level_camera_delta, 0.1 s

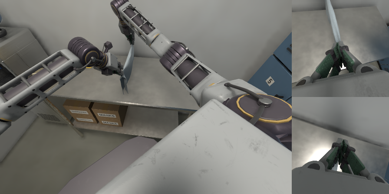R -92 393 816, 14 91 38, 99 -10 -13, 2. L -131 393 500, 30 76 58, 95 -28 -13, 1. Camera 1370, 0 77 63, 100 0 0

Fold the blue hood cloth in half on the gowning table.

R468499504501500505498 L467497504502500517499
